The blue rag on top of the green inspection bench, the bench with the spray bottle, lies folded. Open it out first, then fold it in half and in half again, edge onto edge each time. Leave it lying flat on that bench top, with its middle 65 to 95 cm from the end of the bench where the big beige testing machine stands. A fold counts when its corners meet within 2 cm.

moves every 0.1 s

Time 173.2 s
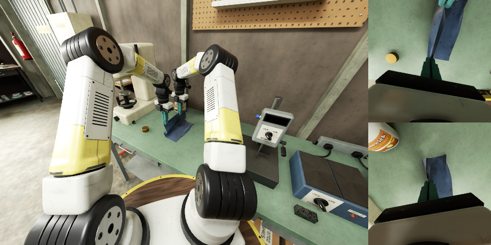C535 R495620445500600500579500439003e532525369 L473620416500600500579500439003e445514341

R507487491500502500500 L504488494500502500500
R515475483500505500500 L510475489500505500500
R521466477501507500500 L515466483500508500500
R525464473500509500500 L518464480500509500500
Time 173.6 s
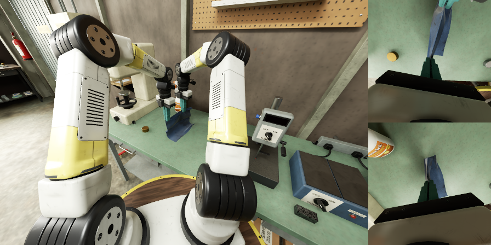C535 R502609438500600501574501433003e536516361 L478609411500600500574500432003e446510336

R528467469499509500500 L521467478500509500500
R530472466499509500500 L523472476499509500500
R531476463499509499500 L525477473499509500500
R533479462499509499500 L526480471500509500500
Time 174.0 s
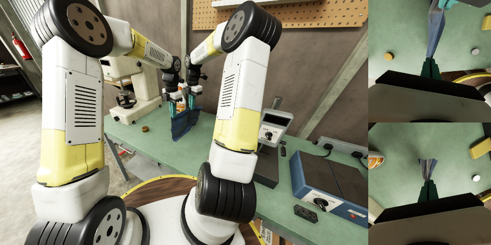C535 R516598423500600501564501423003e542503344 L489597400500600500564500423003e448503327

R533481462499509500500 L527481471500509500500
R533482461499509500500 L527482471500509500500
R533482461499509500500 L527482471500509500500
R533482462500509500500 L527482471499509500500
